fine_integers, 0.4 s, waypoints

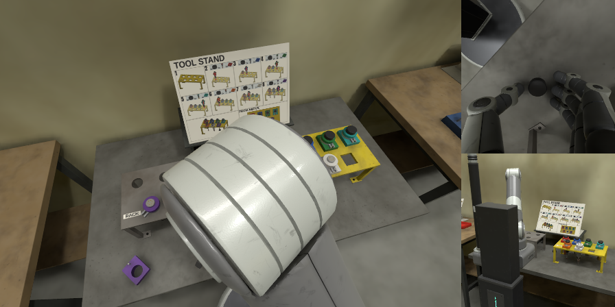R 380 158 24, 1 1 -100, 70 71 1, 54, tips 0 -40 176, 30 37 178, 0 37 178, -30 37 178. Base. Camera 222 151 839, 52 -14 -84, -27 -96 0
37973,15835,2399,11967,29017,163,5375,0,-3965,17570,3034,3703,17798,0,3740,17812,-3034,3709,17772,0,0,0

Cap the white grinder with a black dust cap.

37984,15861,2342,11970,29012,171,5045,0,-3525,17573,3034,3204,17798,0,3240,17812,-3034,3280,17775,0,2,-2
